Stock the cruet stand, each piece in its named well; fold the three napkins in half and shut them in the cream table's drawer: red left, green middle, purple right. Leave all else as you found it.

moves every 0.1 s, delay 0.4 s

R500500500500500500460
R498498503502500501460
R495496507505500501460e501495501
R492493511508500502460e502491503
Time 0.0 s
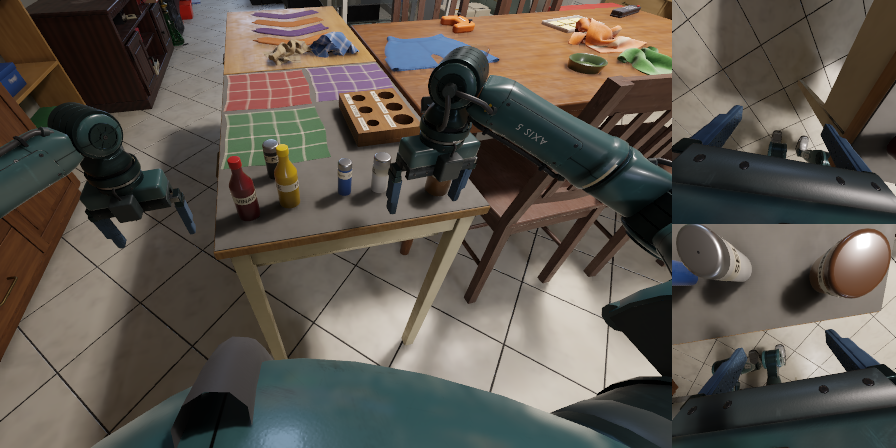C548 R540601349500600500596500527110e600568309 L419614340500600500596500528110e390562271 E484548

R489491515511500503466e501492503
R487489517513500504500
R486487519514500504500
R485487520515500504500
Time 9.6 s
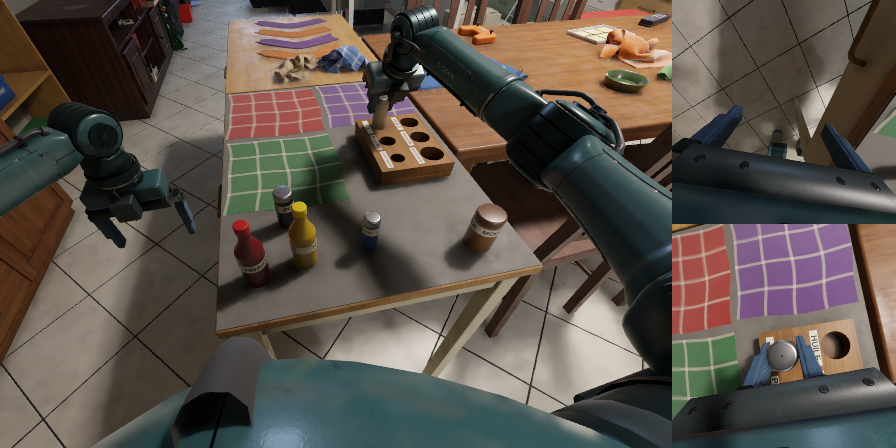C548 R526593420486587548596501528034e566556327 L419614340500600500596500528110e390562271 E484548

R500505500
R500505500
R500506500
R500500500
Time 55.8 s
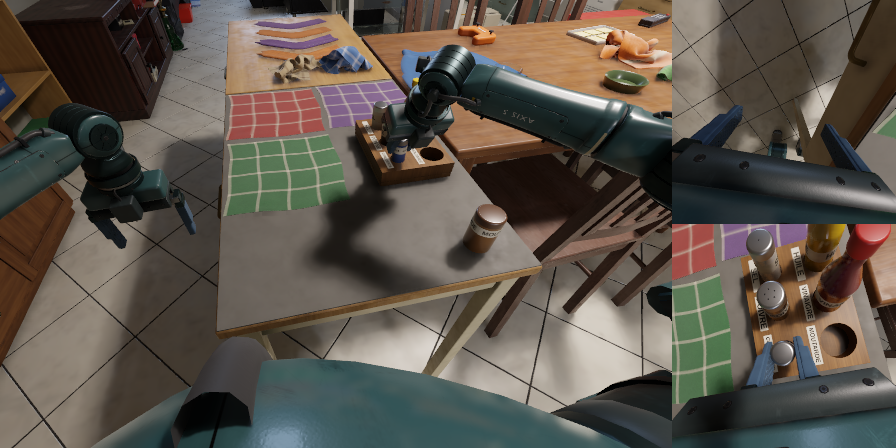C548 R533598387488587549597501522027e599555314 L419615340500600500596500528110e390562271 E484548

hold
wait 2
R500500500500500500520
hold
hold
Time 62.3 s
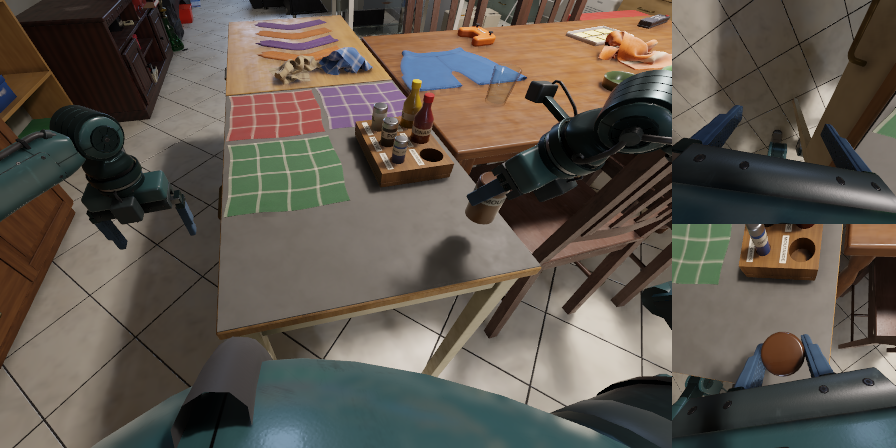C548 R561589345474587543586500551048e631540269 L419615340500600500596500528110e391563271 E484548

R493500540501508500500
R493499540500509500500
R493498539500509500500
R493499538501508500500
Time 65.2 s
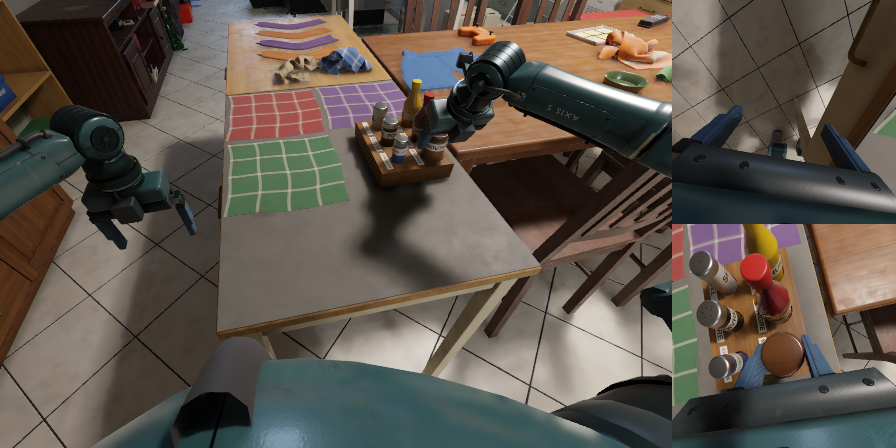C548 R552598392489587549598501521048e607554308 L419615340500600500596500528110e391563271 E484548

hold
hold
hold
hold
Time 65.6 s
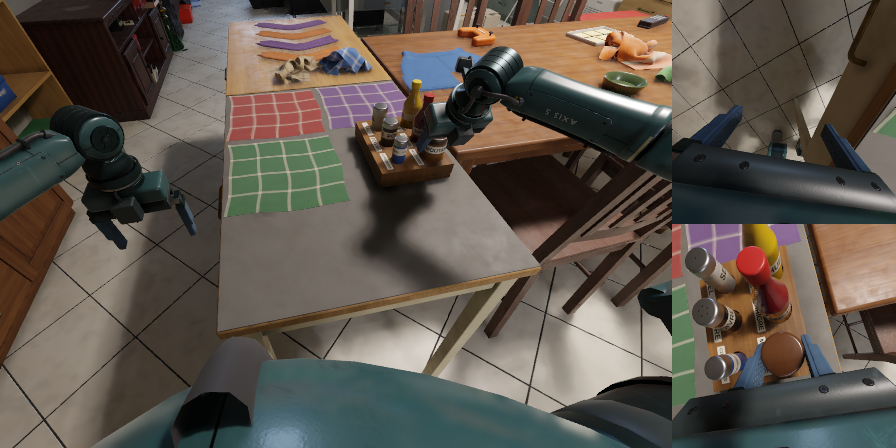C548 R552599392489586549598500521048e607554308 L419615340500600500596500528110e391563271 E484548

hold
R500500500500500500518
hold
hold
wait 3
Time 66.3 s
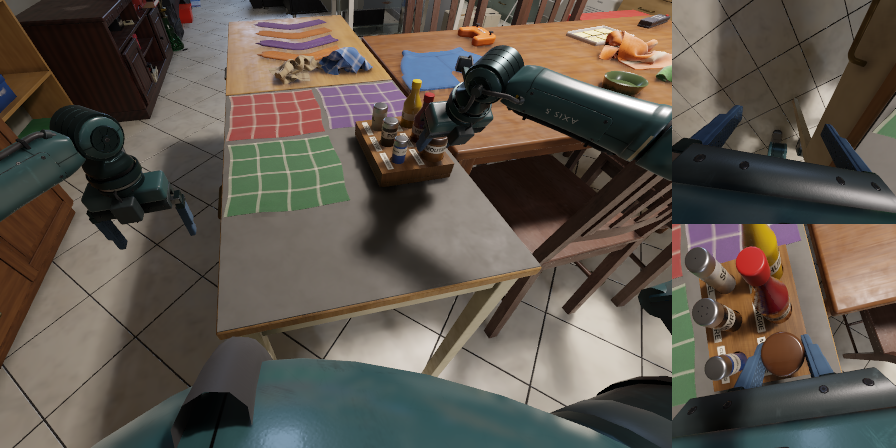C548 R552599392489586549598501521050e607554308 L419615340500600500596500528110e391563271 E484548

R501490495 L500498497500503500460
R502480489500501500500 L499495493500507500460
R502472483499503500500 L498491489500511500460
R502471478497506501500 L499490488500514500460
R501477477496511502500 L499490486500515500460
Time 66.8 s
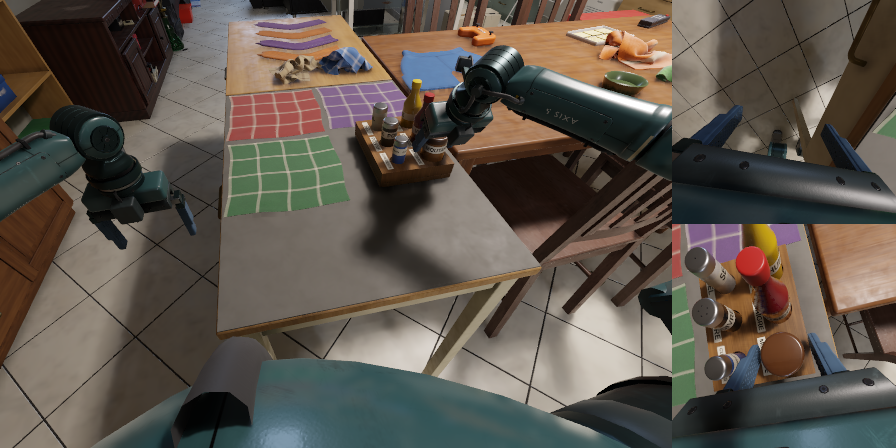C548 R552599392489587549598501521066e607554308 L419615340500600500596500528110e391563271 E484548

R499487477495515503500 L498489485500516500464
R497494478494516503500 L497489485500516500500
R497498479494516503500 L498489485500516500500
R497499481494516503500 L499489484499516500500
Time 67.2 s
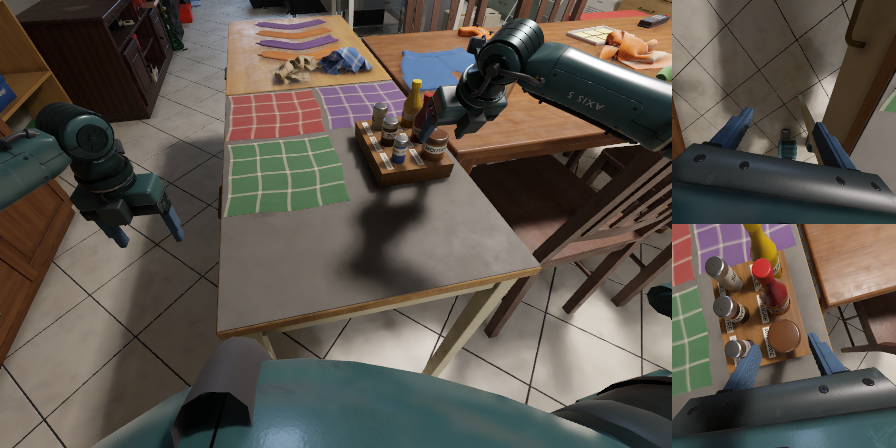C548 R553588385491587548599502516066e610550305 L419612336500600500599500513080e388561268 E484548

R497499481494517504500 L498489484499517500500
R497500480494517504500 L498489485500517500500
R497500480494517503500 L498489485500516500500
R496500481494517503500 L498488484500516500500
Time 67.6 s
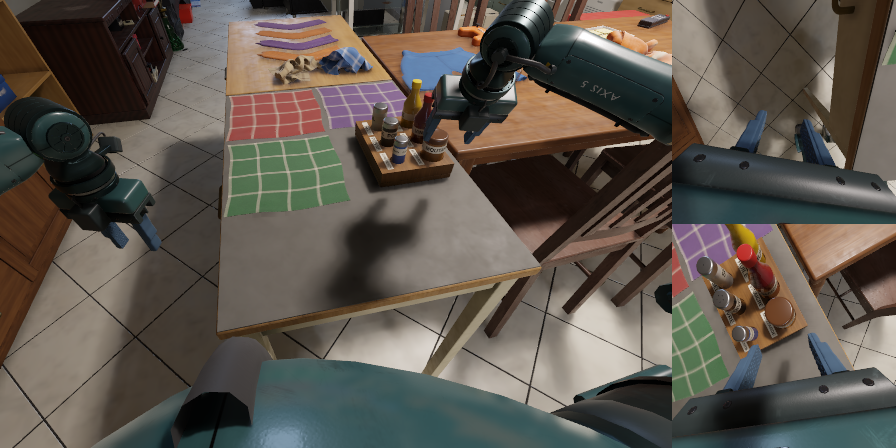C548 R552584375497591542600506493066e611549305 L418607329500600501599500488044e383559263 E484548

R496500480495516503500 L498488484499516500500
R497499480495516503500 L498489485499516500500
R496499480494517504500 L498489485500516500500
R495499481494517504500 L498489485500516500500
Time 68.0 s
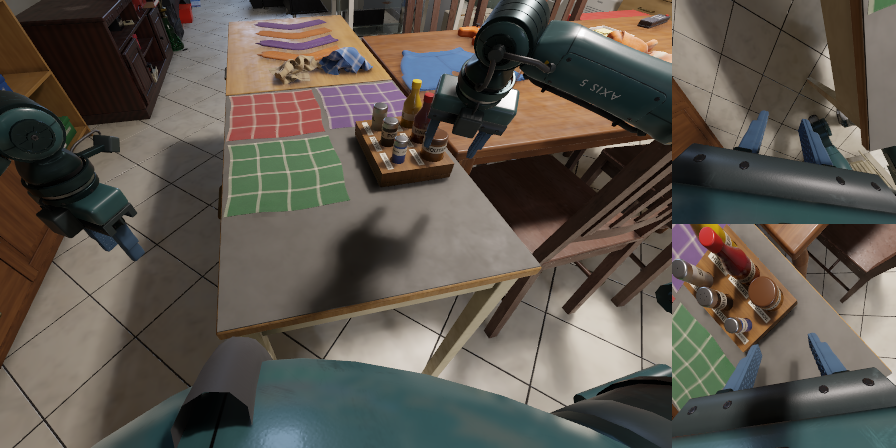C548 R551584367502594534594510467066e610549306 L417602323500600501593500464044e379557258 E484548

R496500480494516503500 L498488485500516500500e493491489
R496500481494516503500 L499488485499516500500
R496499481494517503500 L499488485499517500500
R496498480494517503500 L499489485500517500500
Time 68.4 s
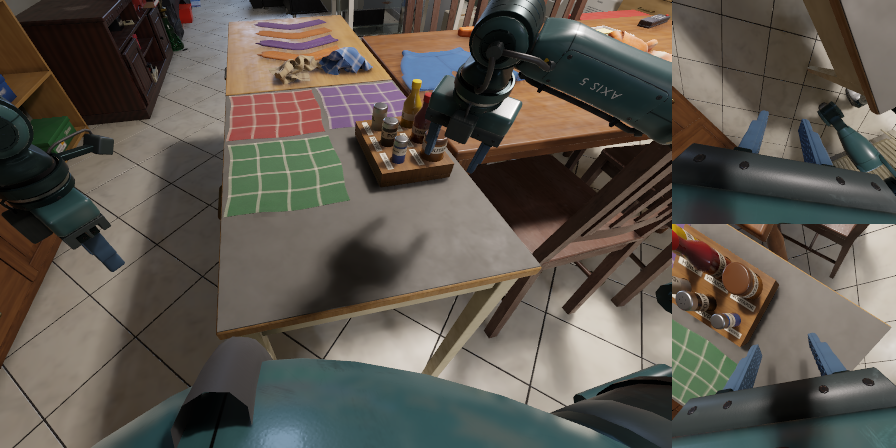C548 R549584358505597526582511443066e609549306 L416597316500600501581500442044e376555253 E484548

R496499480494516504500e502497498 L498489484500516500500
R496499480494516504500 L498489484500516500500
R495499481495516503500 L499489485500516500500
R495500483495515503500 L499490487499515500500
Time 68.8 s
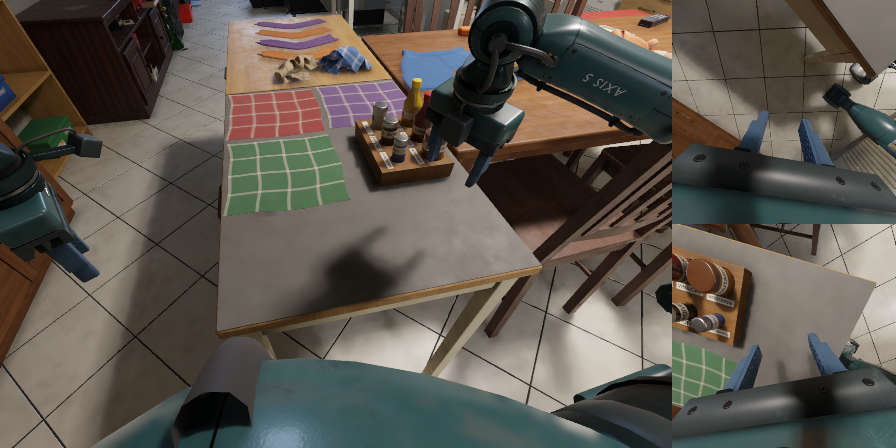C548 R548583349506599516564509424066e609549307 L415591309500600500564500423044e374551249 E484548

R496499485495513503500 L498491488499512500500
R497499488496510502500 L499493491500510500500
R498500491497507501500 L499495494500507500500
R499500495499504501500 L500498496
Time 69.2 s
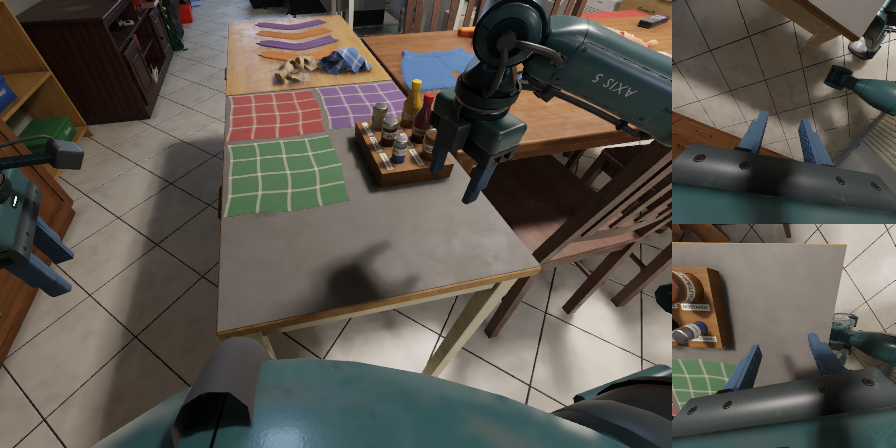C548 R546583341503600506543504410066e609549306 L415587302500600501543501410044e372550243 E484548

L500499499500501500500
hold
hold
E502500
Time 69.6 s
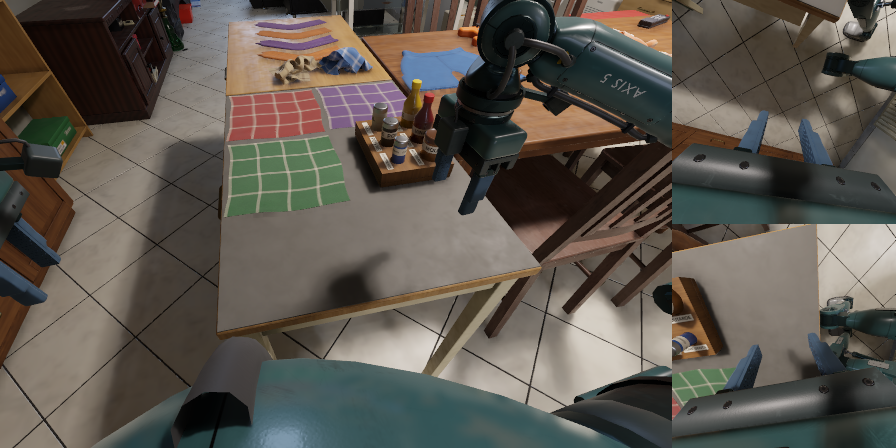C548 R544583335501600500528500404066e610549306 L414584298500600500528500404044e371548240 E484548

E515501
E539502
E570504
E601505
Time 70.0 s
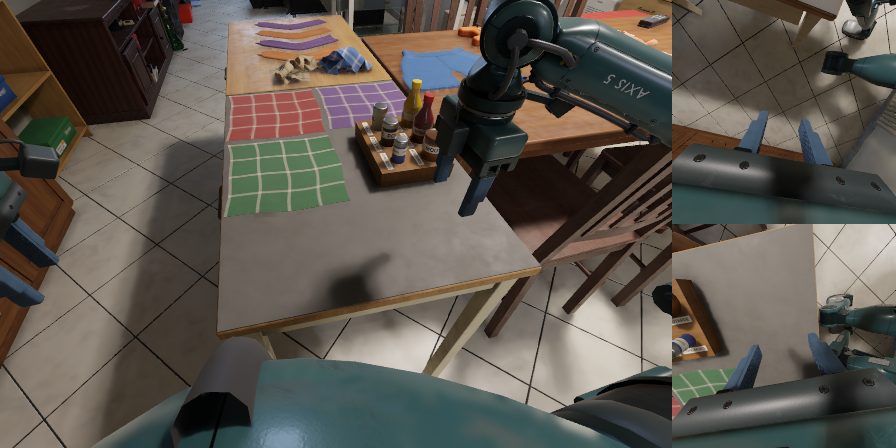C548 R544583335500600500527500404066e610549305 L414584298500600500527500404044e371548240 E484548

E627506
E644507
E653508
E651508
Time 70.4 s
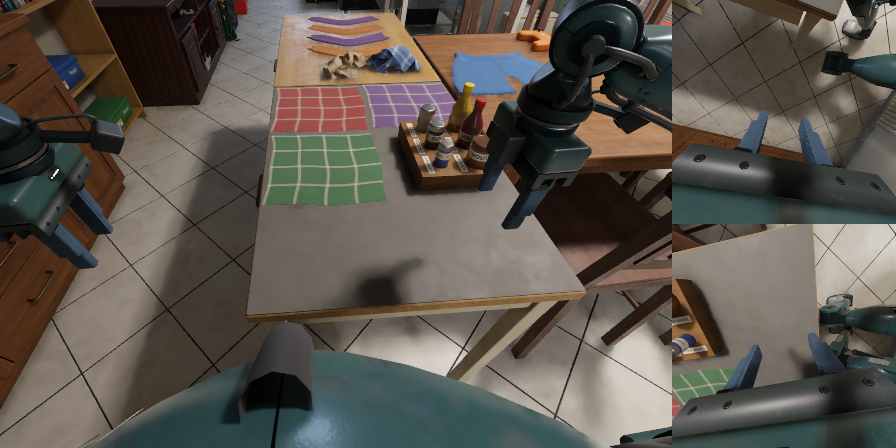C549 R564582325500600500508500400066e623549283 L429583314500600500508500400044e375548265 E495549

E639507
E616506
E586505
E552503
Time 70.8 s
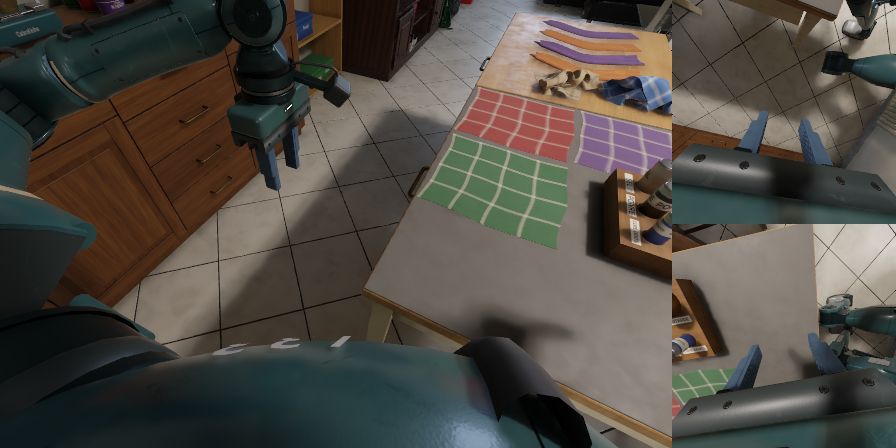C551 R607582272500600500448500414066e631548204 L491583341500600500449500414044e419547333 E531550

hold
hold
hold
hold
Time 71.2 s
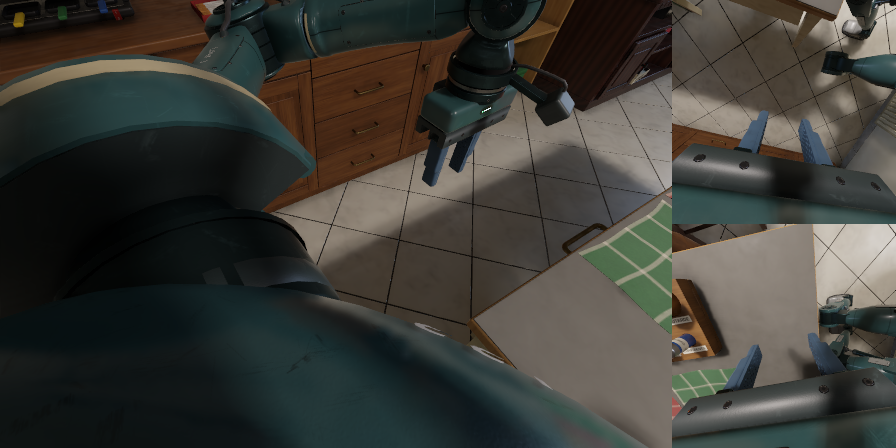C552 R614581218500600500414500449066e603548146 L544582333500600500415500448044e476547360 E559552

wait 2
E499500
E486500
E460500
E426500
E395500
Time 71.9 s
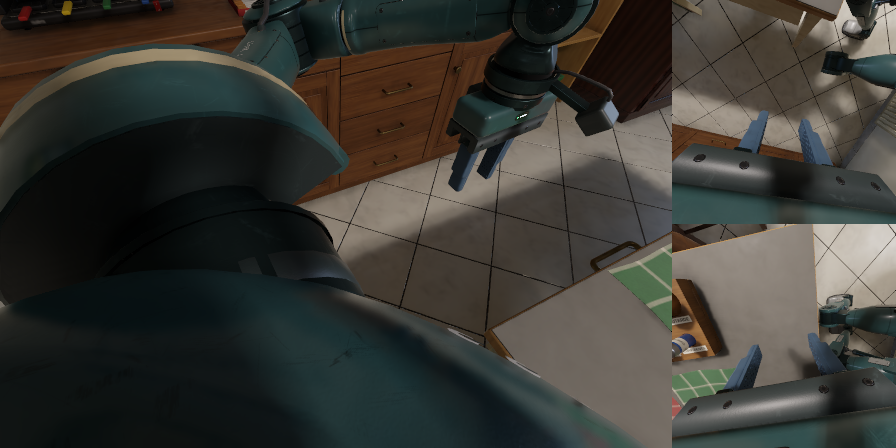C552 R613581211500600500411500454066e598548141 L549582331500600500412500453044e484547361 E562552

E372500
E360500
E361500
E375500
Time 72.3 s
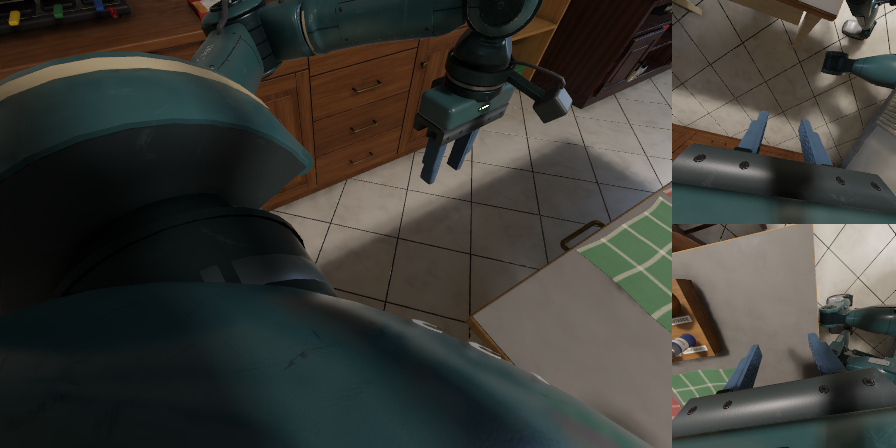C552 R614581227500600500419500441066e610548155 L535582336500600500419500441044e465547357 E554552

E401500
E436500
hold
hold
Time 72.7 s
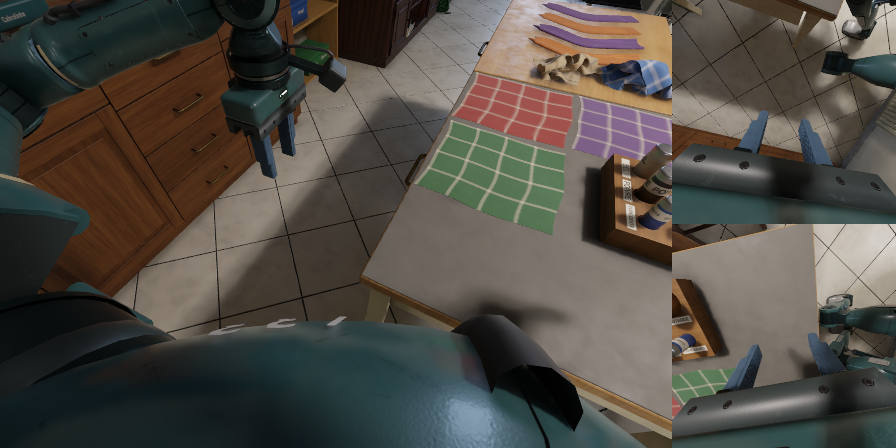C552 R598581290500600500464500407066e634548227 L472582337500600500465500406044e402547317 E521552

hold
hold
hold
hold
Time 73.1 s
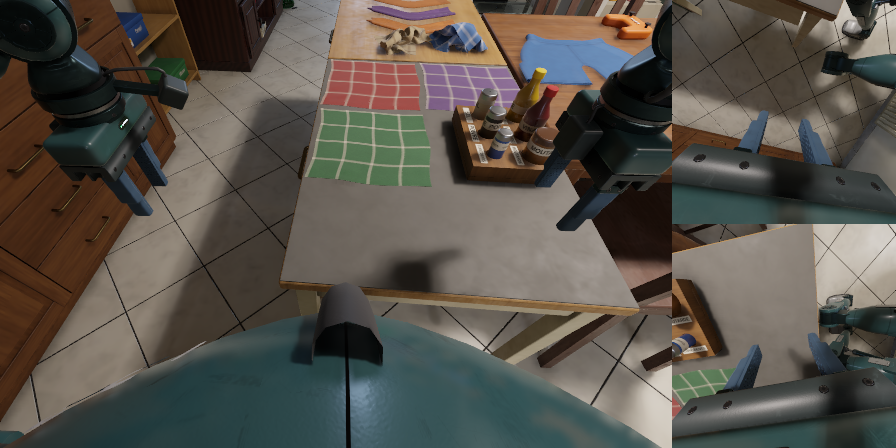C552 R572581319500600500498500400066e627548272 L437582321500600500499500400044e379547278 E501552

hold
B500501499
B500503498
B500507496
R500500500 B500510494
B500513492
B500516491
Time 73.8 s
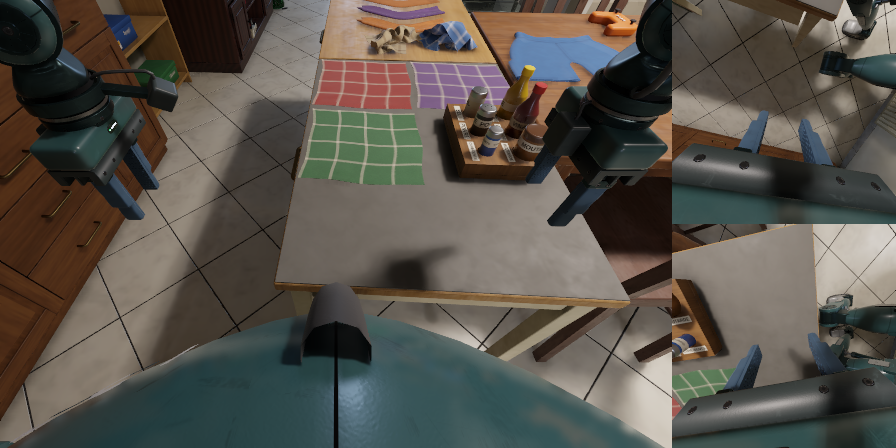C552 R571581320500600500499500400066e627548274 L436582320500600500500500400044e378547276 E500552

B500519489
B500522487
B501524485
B501527484
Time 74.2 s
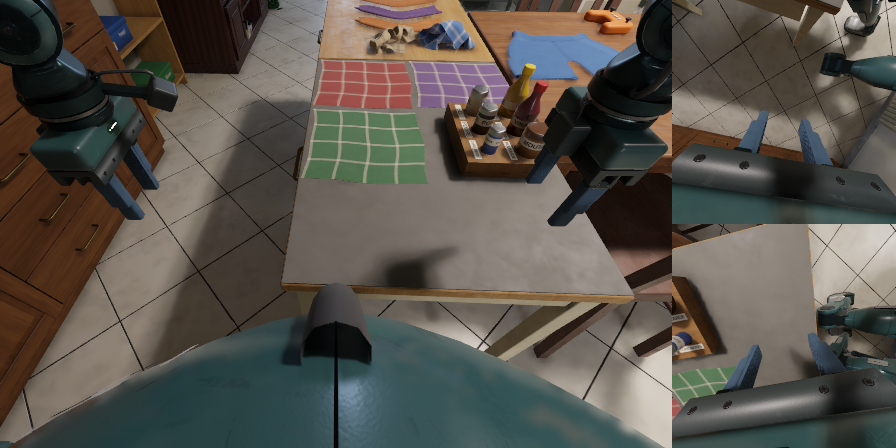C552 R571581320500600500499500400066e627548274 L436582320500600500500500400044e379547276 E500552

B500529483
B500531481
B501532480
B501534479
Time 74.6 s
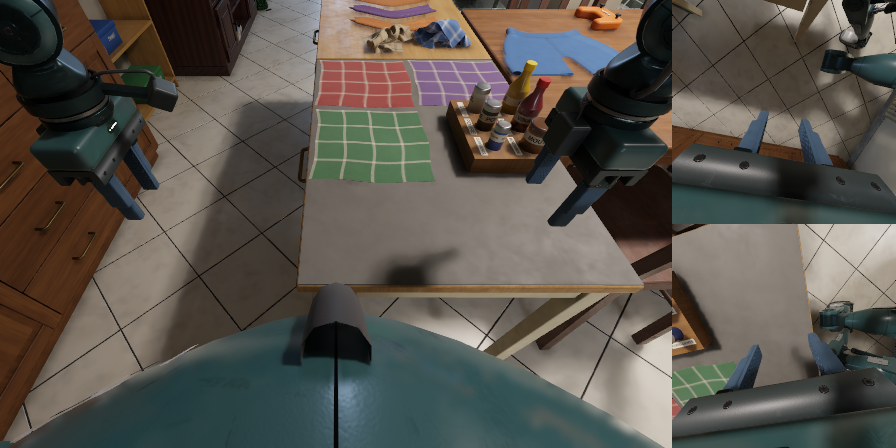C552 R571581320500600500499500400066e628548274 L436582320500600500500500400044e379547275 E500552

B501536479
B501537478
B501538477
B500538477
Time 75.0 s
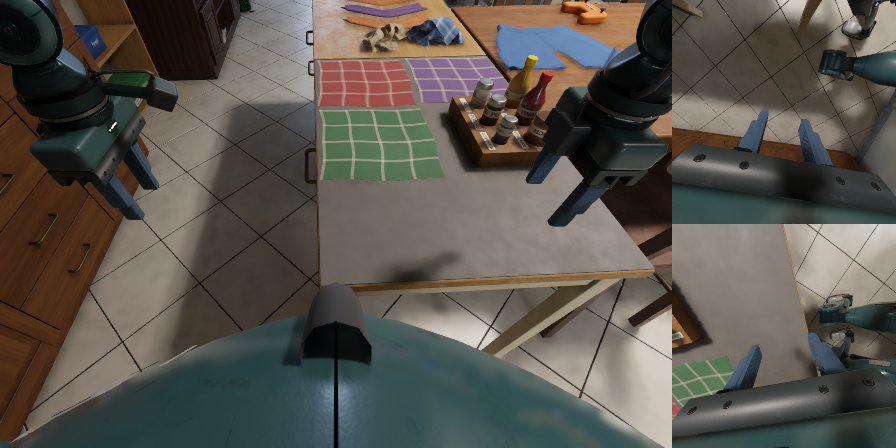C552 R571581320500600500499500400066e628548274 L436582320500600500500500400044e380547275 E500552

B500539476
B501539477
B501539476
B501538477
